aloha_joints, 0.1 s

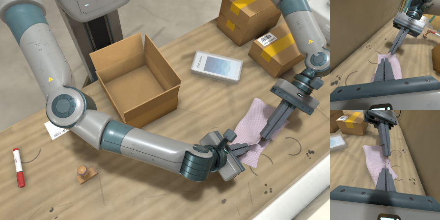R joints 74 9 -76 48 113 -57 -61, 795 100 56, 8 77 -64, 99 -10 0, 2. L joints 79 37 -90 60 -43 55 -51, 800 178 74, 20 -77 -60, -83 -46 32, 2. Torso joints 664. Camera 885 -258 809, -40 27 -88, 57 82 -1
[1.385, 0.654, -1.566, 1.042, -0.750, 0.952, -0.884, 0.02, 1.291, 0.165, -1.322, 0.846, 1.968, -0.987, -1.060, 0.02, 0.664]

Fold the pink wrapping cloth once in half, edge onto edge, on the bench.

[1.409, 0.696, -1.613, 1.114, -0.759, 0.908, -0.831, 0.02, 1.293, 0.179, -1.321, 0.856, 1.967, -0.990, -1.057, 0.00, 0.664]
